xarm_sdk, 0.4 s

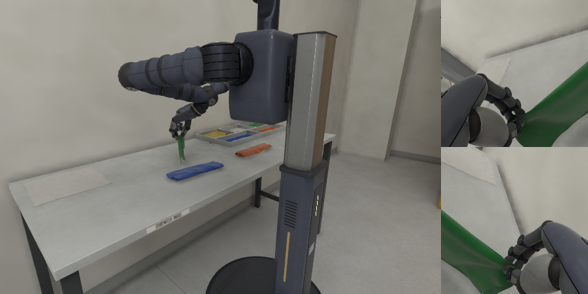R 554 -60 941, 11 13 -99, 61 77 17, 0, tips 17 43 123, 23 56 125, 6 54 124, -10 43 56, -22 42 51. L 417 82 942, 14 10 -98, -80 -58 -17, 0, tips 16 -44 121, 23 -57 125, 6 -55 124, -10 -43 56, -22 -42 51. Base. Camera -390 779 1211, 61 -74 -29, -77 -64 0
right.set_servo_cartesian([554.5, -60.1, 941.5, 170.2, 0.1, 141.7])
right.set_gripper_position(0)
right.move_thumb(17.1, 42.6, 122.5)
right.move_index(22.8, 56.1, 124.8)
right.move_middle(5.6, 53.9, 124.2)
right.move_ring(-10.0, 42.7, 55.6)
right.move_little(-21.8, 41.8, 50.9)
left.set_servo_cartesian([417.4, 82.1, 941.7, -170.1, 0.2, -54.1])
left.set_gripper_position(0)
left.move_thumb(15.8, -43.9, 121.4)
left.move_index(23.2, -56.8, 124.7)
left.move_middle(5.8, -55.5, 123.6)
left.move_ring(-9.9, -43.0, 55.9)
left.move_little(-22.1, -42.0, 50.9)
base.move(0.0, 0.0, 0.0)

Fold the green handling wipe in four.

right.set_servo_cartesian([555.9, -58.7, 940.4, 170.3, 0.1, 141.7])
right.move_thumb(17.0, 52.8, 118.2)
right.move_index(22.3, 49.2, 122.6)
right.move_middle(6.0, 48.9, 121.9)
right.move_ring(-10.5, 42.2, 55.6)
right.move_little(-21.1, 41.0, 51.7)
left.set_servo_cartesian([418.9, 83.5, 940.6, -170.1, 0.2, -54.1])
left.move_thumb(16.4, -52.0, 118.2)
left.move_index(22.0, -50.5, 122.4)
left.move_middle(5.7, -51.2, 121.7)
left.move_ring(-10.0, -42.6, 55.9)
left.move_little(-21.6, -41.5, 51.3)
